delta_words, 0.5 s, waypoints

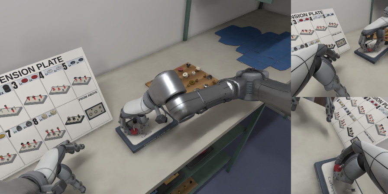R -60 556 428, 0 100 0, -97 0 23, 20, tips 16 33 134, 26 69 135, 7 70 135, -11 45 64. L -206 523 276, 38 89 26, 31 15 -94, 104, tips 9 10 133, 25 -112 135, 6 -113 135, -11 -113 131. Base. Camera 601, -3 68 73, 100 4 0

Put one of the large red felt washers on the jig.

R down 1 open 1t500499500i500501500m500501500r500500500 L right 0 tipaway 0
